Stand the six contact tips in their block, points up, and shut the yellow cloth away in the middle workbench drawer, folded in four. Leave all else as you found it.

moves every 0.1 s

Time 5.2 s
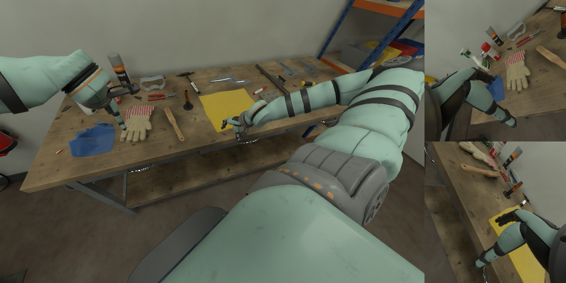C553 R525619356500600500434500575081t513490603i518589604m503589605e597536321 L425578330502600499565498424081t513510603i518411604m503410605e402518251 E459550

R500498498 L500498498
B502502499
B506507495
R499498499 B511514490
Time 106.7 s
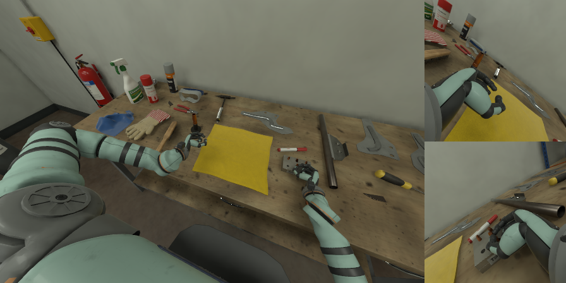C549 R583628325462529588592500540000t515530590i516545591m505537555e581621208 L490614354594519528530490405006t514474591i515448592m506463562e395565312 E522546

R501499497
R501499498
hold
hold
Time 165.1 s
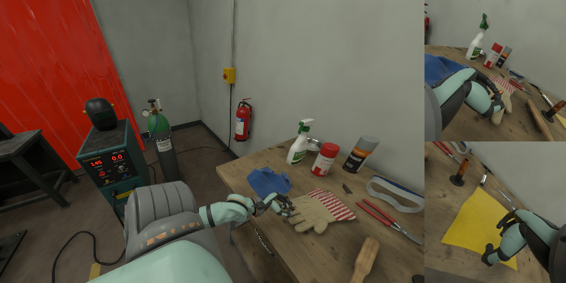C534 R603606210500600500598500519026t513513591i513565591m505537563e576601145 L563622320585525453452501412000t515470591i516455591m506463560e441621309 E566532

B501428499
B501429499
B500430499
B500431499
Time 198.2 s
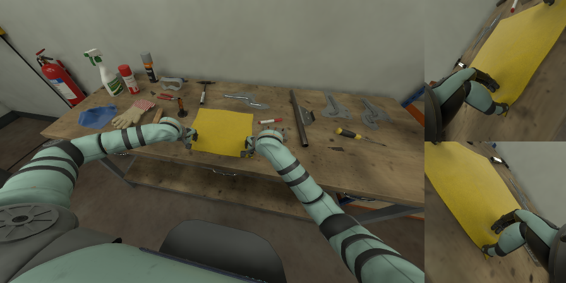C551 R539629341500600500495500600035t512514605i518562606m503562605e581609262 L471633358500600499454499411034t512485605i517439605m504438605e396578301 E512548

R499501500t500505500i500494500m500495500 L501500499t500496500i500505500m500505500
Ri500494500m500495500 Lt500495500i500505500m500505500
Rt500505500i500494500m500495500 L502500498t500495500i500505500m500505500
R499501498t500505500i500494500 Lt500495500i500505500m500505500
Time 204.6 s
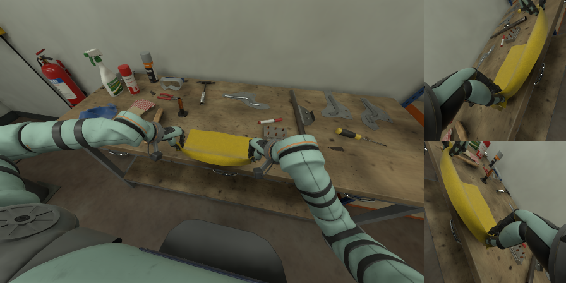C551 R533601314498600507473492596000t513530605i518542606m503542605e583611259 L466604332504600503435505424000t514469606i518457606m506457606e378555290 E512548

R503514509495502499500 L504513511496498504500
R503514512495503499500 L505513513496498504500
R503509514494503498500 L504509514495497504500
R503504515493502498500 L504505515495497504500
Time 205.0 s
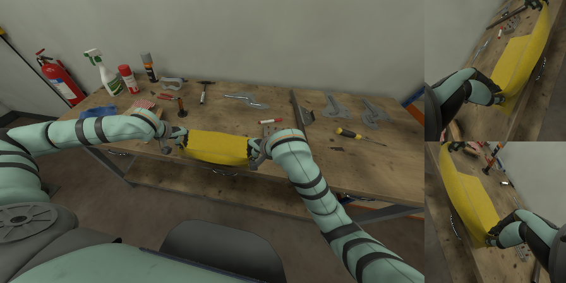C551 R534606320500600498477502597000t513530605i518542606m503542605e582610260 L467610337498600496438496422000t514469606i518457606m506457606e383560296 E512548

R503502516493503499500 L504502516495497504500
R504502517494503499500 L505501516495497505500
R505503517494503498500 L505501517495497505500
R505504517494503498500 L505502518494497504500
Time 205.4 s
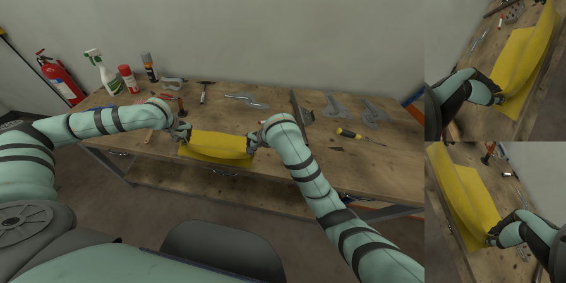C551 R535608328502599487481513597000t513530605i518542606m503542605e580605267 L468612344492599487442485420000t514469606i518457606m506457606e390561303 E512548

R504506517493503499500 L505505517494497504500
R504508516493503499500 L504507515495497504500
R504509515494503499500 L504508514495498504500
R504509515494503499500i497480490 L504509514495498504500
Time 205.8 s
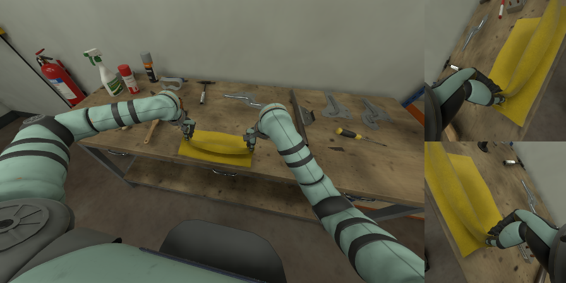C551 R537612335503597476486524596000t513530605i518542606m503542605e577601273 L470616352487596477447474419000t513469606i518457606m506457605e398563308 E512548

R504509515494503499500 L504509515495497504500
R504509514494502499500m501490495 L504509515495497504500
R503510512494502499500t504531485 L504510514495497503500
R502511511495503500500 L504512511495497503500
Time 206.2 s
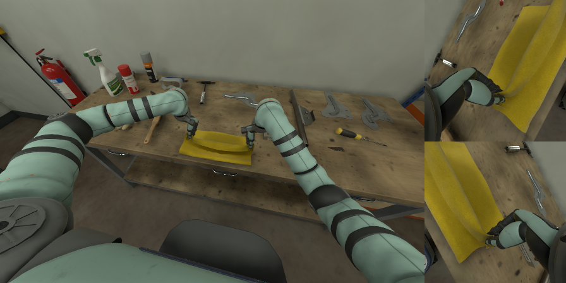C551 R538617342503594465490535593000t512529605i518541605m502541605e574597278 L471621358483593468452463420000t513469606i518457606m506457605e406565313 E512548

R502513510496503500500e499489509 L503513510496497503500
R502514509496503499500e500489509 L503513509497497502500
R503510506497503499500 L502510506498498502500
R502506503498502500500 L501506503498498502500
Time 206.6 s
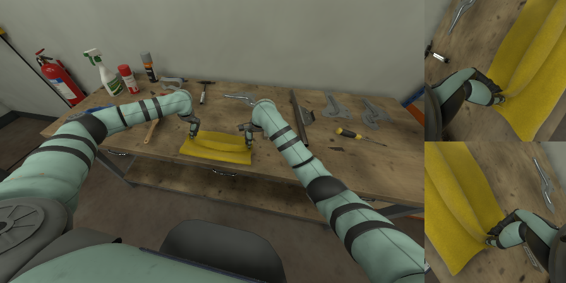C552 R539623347502591459495541591000t512529605i518541605m502541605e573593281 L472627362481590461457457421000t513469606i518457606m506457605e412567315 E512548

R501502501 L501502501
hold
hold
hold
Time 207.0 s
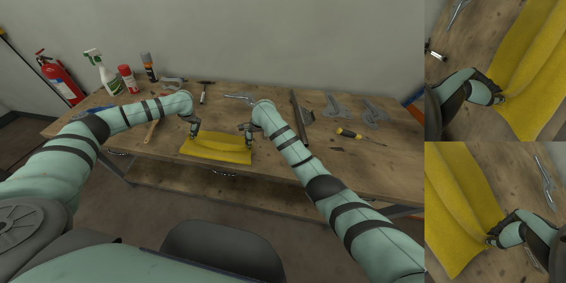C551 R539624347502591458495542591000t512529605i518541605m502541605e573593282 L472628363480590460458456421000t513469606i518457606m506457605e413568316 E512548

hold
R501499501 L501500501
R501500504 L502501504
R501500505 L502500504
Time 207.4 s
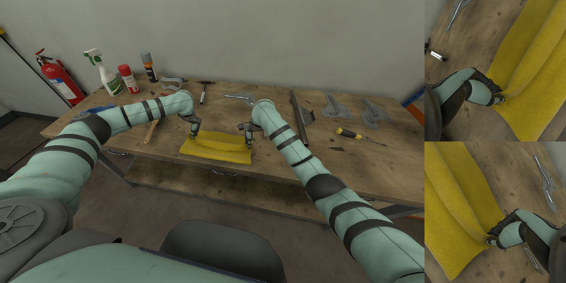C551 R539624349502591458495542591000t512529605i518541605m502541605e572593282 L472628364480590460458456421000t513469606i518457606m506457605e414568316 E512548

R502500504 L502500503
R502499502 L501499502
hold
hold
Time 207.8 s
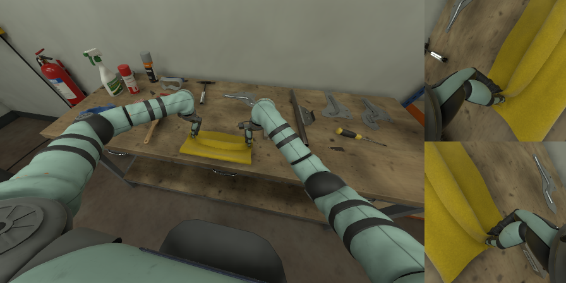C551 R539625350502591458495542591000t512529605i518541605m502541605e572592283 L473629365480590460458456421000t513469606i518457606m506457605e416568316 E512548

hold
Rt503528488i498484492m502493496 Lt503471487i497517492m499508496
Rt502513494i499498498m501503498 L500499499t501487494i499504497m498499498
Rt501496498i500512500m500513500 Lt500505498i499489500m498488500
Rt500489499i500517500m501517500 Lt499512499i499486499m498485500
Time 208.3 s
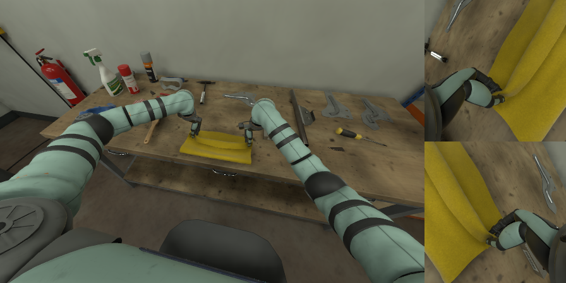C551 R539625350502591458495542591006t513529604i518548605m503549605e572592283 L473629365480590460458456421006t513470604i518452606m504451605e415568316 E512548

Rt501487500i500517499m501516500 Lt500514499i499483499m499484500
Ri500511500m501509500 Li499489499m499492500
Rt500496500i500503500m500503500 Lt500504500i500496500m500497500
hold
Rt500501500m500499500 Lt500499501
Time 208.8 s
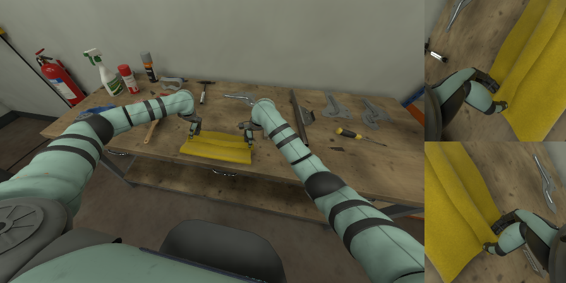C551 R539625350502591458495542591030t513518604i518560605m503560605e572592283 L473629365480590460458456421029t513482604i518440605m504440605e415568316 E512548

hold
Lt500499500
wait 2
R500493497501499500500 L500491497502501499500
R500486495503498500500 L499483496503502498500
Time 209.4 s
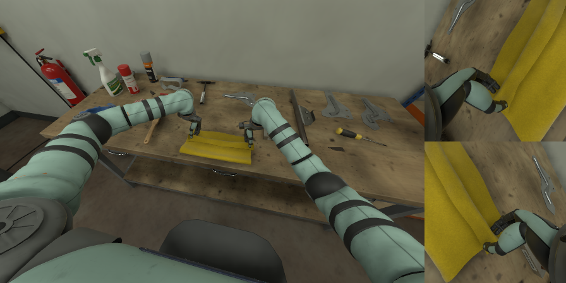C552 R539623349503591459494541591028t513519604i518560605m504560605e572592283 L473627365481591462457458420028t513481604i518440605m504440605e414568316 E512548

R500484494504498501500 L499482496503502498500
R498485494503498501500 L500484494503503499500
R489491489502496500500 L504490486502504499500
R479497483502495500500 L507496478502505499500
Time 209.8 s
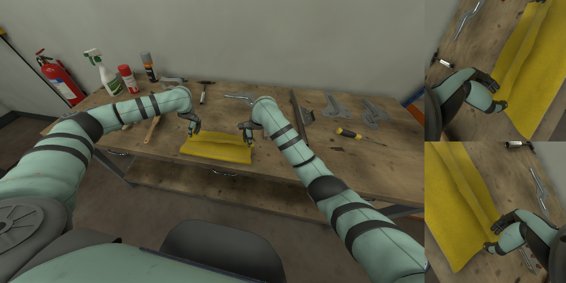C551 R536619346504593464489536593028t513519604i518560605m504560605e573593281 L473622361481593467452462421028t513481604i518440605m504440605e410565315 E512548

R474499480502495501500 L509499473502505499500
R475499481502495501500e501502498 L509500473501505499500
R482504486501497500500e503499500 L507506480
R489510492 L507512488
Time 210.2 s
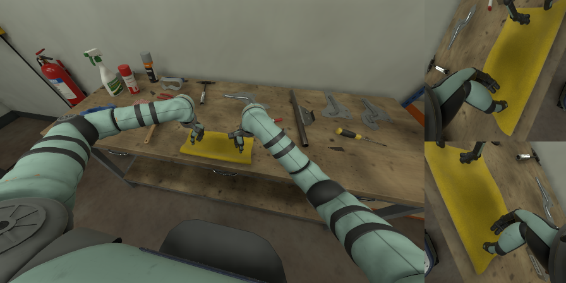C551 R526620340506594467484534593028t513519604i518560605m504560605e573595280 L477624352480593470447464423028t513481604i518440605m504440605e408567313 E512548

R492513495 L507514492
R493513496 L506513495
R497507501501500501500 L505507501501500499500
R502501508502500501500 L505501508502500499500
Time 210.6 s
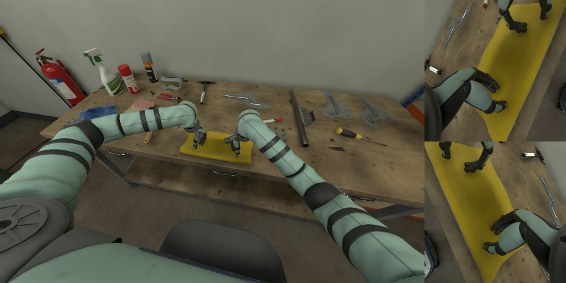C551 R524625340505594467484533593028t513519604i518560605m504560605e571597278 L479629351481594470447465423028t513481604i518440605m504440605e409570313 E512548

R504499512503500500500 L504499511502500499500
R503499513503500500500e503490507 L504499512502500498500
R503499513502500501500e506487509 L503499512502500498500
R503499513502500501500e503489507 L501499512503500499500
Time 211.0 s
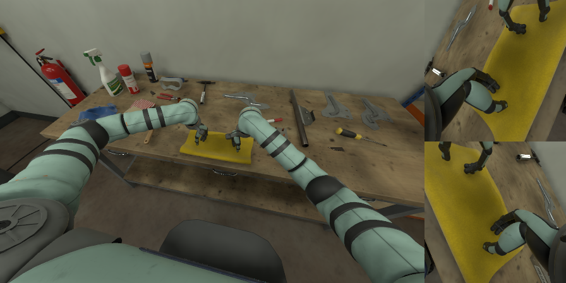C551 R525626346505595470484530594028t513519604i518560605m504560605e572593281 L481629357483595473446468422028t513481604i518440605m504440605e412571314 E512548

R504499512503500501500 L501499513503500499500
R505498513504500500500 L501498514503500498500
R505499514504501500500 L502498514503499498500
R505500514504501501500 L502499514503499499500
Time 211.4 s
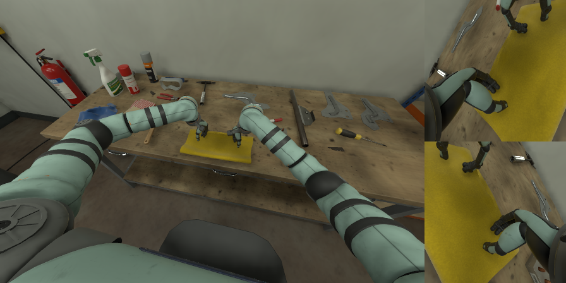C551 R527626353504597475484526595028t513519604i518560605m504560605e572591283 L481630364485596476446472420028t513481604i518440605m504440605e414572314 E512548

R505499513504501501500 L503499514503499498500
R504498512503501501500 L503498514503499498500
R504499512503501500500 L502499514503499499500
R505500513504501500500 L502499513503499499500
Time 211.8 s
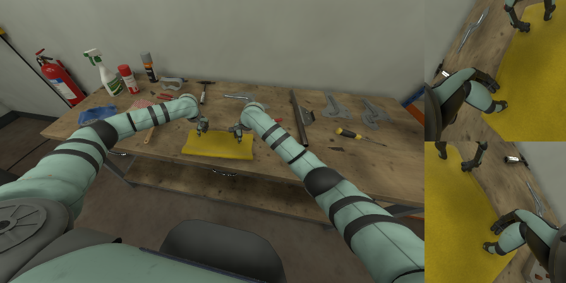C551 R529627359503598479486521597028t513519604i518560605m504560605e571589285 L482630371488597480447477419028t513481604i518440605m504440605e417573315 E512548

R505499513504501501500 L503499513504499498500
R505497512504501501500 L502499513504499498500
R506492508505501501500 L500493510504499497500
R505486504505500501500 L499486506505500497500
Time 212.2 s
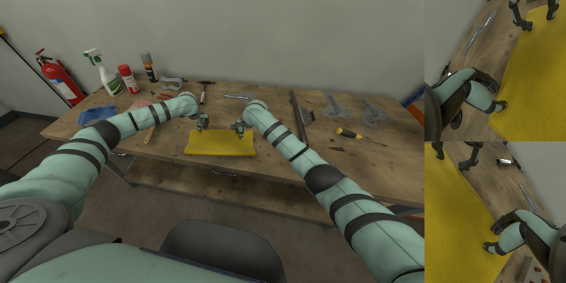C552 R531625364501599485486515598028t513519604i518560605m504560605e571587286 L483628377492599485447483417028t513481604i518440605m504440605e418573315 E512548

R505484502506500500500 L498484504505500497500
R505485502506500500500 L498484503505500497500
R503490500 L499489501
R501496499
